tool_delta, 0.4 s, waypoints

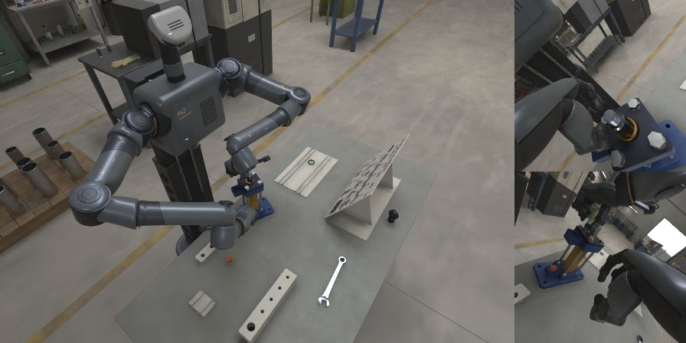R -87 865 607, 11 96 25, 42 -28 86, 11, tips 17 27 107, 26 66 109, 6 44 75, -13 40 66. L -121 839 816, -2 100 5, 52 5 -85, 12, tips 17 -27 108, 26 -66 109, 6 -43 75, -13 -40 67. Base. Camera 1839, -4 70 71, 100 6 0

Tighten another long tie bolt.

R500500500500500500499t500500500i501500500m500500500r500500500 L500501510498500500501t500500500i500500500m500500500r500500500 B500500500
